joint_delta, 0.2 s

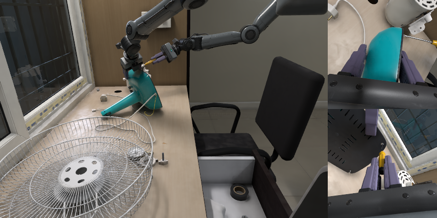R joints 33 -14 -17 52 -33 -18 119, 658 178 206, 53 78 -33, 60 -7 80, 12. L joints 78 43 -111 55 -23 27 -85, 693 327 166, 43 -49 -76, -47 -84 27, 60. Torso joints 487. Base. Camera -49 1216 461, 49 -78 -40, -85 -52 -3

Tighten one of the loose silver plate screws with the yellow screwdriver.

R501496499497505497663488 L492497500494501522499464 T499 B500500500
